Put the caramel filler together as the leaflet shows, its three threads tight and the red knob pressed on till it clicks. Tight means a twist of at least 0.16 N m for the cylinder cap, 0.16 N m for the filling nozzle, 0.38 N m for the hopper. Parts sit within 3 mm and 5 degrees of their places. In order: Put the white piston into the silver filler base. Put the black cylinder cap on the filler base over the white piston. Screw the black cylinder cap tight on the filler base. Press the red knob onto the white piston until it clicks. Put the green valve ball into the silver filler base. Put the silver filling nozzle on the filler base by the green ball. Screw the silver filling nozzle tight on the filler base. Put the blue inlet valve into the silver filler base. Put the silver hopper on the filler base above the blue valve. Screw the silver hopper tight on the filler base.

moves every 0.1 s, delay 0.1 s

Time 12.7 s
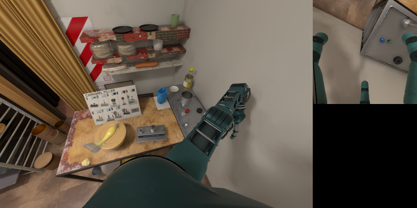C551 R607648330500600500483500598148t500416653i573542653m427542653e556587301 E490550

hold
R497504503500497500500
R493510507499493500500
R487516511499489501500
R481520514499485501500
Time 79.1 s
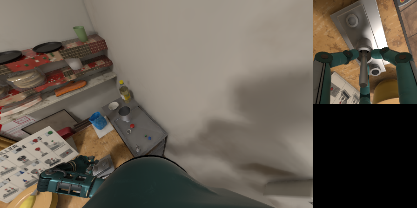C551 R394690277499600501452500413028t500477649i520512649m481511649e452637251 E490550

Rt500484503i514508503m485509503
Rt500482504i515509503
Rt500488502i510506502
Rt500496501i504502501
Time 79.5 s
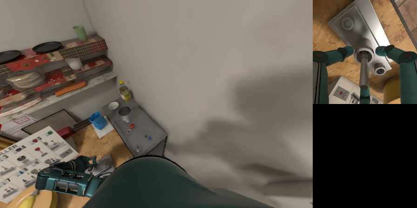C551 R395691277500600500450500413058t500461652i532519652m468518652e451636251 E490550

R500500500500495500500t500501500
R500500500500475500500t500502500
R500499500500456500500
R501499501500449500500
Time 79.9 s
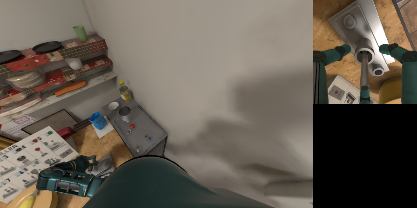C551 R395691277500600500483500401062t500461653i535520653m467519652e457640250 E490550

R501500501500448500500
R501500500500447500500
R501500501500447501500
R501500501500447501500
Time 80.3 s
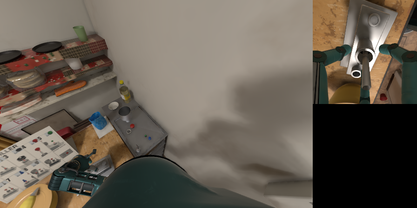C551 R395691277501600500559499419062t500461653i535520653m467519652e468645249 E490550

R501500501500453501500t500504500i497498500m502499501
R501499500500471501500t500509500i492495500m507496501
R500500500500494501500t500503499i497498499m503498499
R500500500500523500500t500509497i488493496m512493496
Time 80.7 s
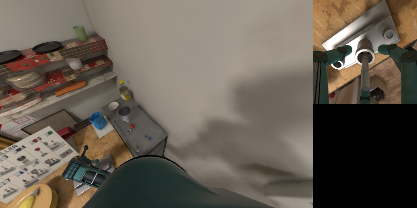C551 R395690276500600500588500453052t500467653i530517653m470517653e473646250 E490550

R500501500500544499500t500504500i496498500m504498500
R499500500500552500500t500503501
R499500500500554500500t500498501i501501501m499501501
R499500500500554500500t500508497i489494496m511494496
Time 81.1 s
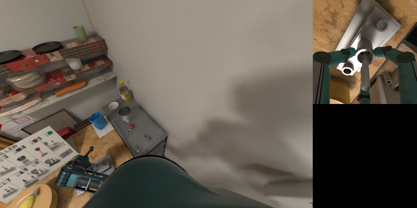C551 R395691277500600500543500410042t500471652i526515652m475515652e465644249 E490550

R499500500500554500500t500515494i480489491m520489491
R499500500500554499500t500516494i479488490m521488490
R499501500500548499500t500510497i486492494m512493495
R500503501501528499500t500497501i499500500m499500500
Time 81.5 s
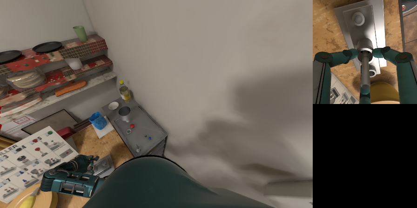C551 R394690277499600500465500406027t500479649i520512650m482511650e452637251 E490550

R500504501500504499500t500494502i504502502m495503502
R501504501499477499500t500493501i505503501m494503501
R501505501499457499500t500492502i506503502m494504502
R503504501500448499500t500494501i505503502m495503501
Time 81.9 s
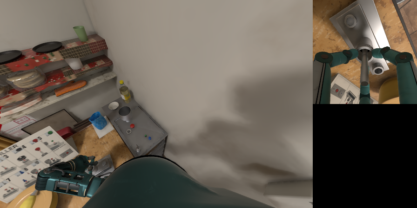C551 R395690277500600500472500404037t500473651i523513651m477513651e457639250 E490550

R501500500500446500500t500492501i507504501m493504501
R501499500500446501500t500492501i508505501m492505501
R500500500500447501500m493504500
R500501500500448501500t500496500i504502500m495503500
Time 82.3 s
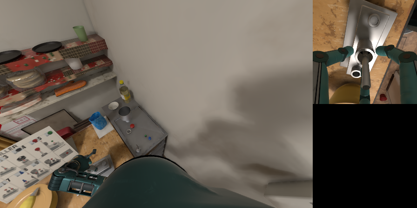C551 R395691277501600500551500414055t500464652i531518652m470518652e468645249 E490550

R500501501500453501500t500503500i496498500m504498500
R500500501500471501500t500506500
R500500500500494501500t500509500
R500501499499522500500t500504500i495497500m504498500
